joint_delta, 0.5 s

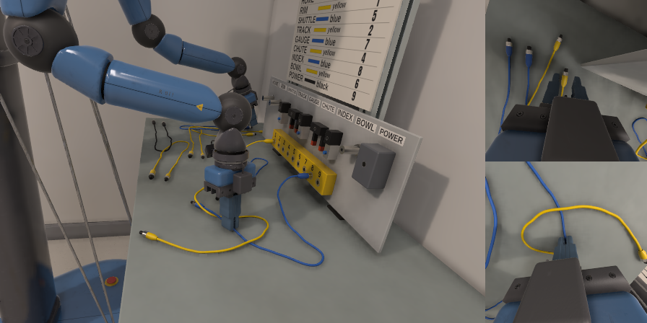R joints 8 -7 88 -7 -76 57, 389 -286 15, 6 -13 -99, -89 -45 0, 4. L joints 12 17 64 -1 -56 2, 612 327 64, 41 10 -91, 22 -97 0, 27. Torso joints 826. Base. Camera 241 -778 362, 28 88 -38, 96 -26 12

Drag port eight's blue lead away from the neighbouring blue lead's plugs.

R500497515500488499497 B500500500
